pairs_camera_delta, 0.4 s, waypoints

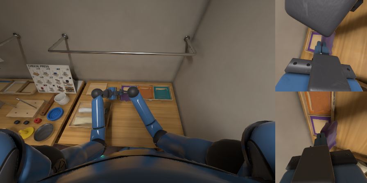R -38 10 808, -4 2 100, 5 100 -2, 3. L -136 14 799, 60 -1 80, 5 100 -2, 6. Base. Camera 832, 0 -59 -80

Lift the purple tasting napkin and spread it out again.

R: position x=+0 y=+0 z=+0 grip=-3 | L: position x=+0 y=+0 z=+0 grip=-3 | base forward=+0 left=+0 turn_left=+0.0
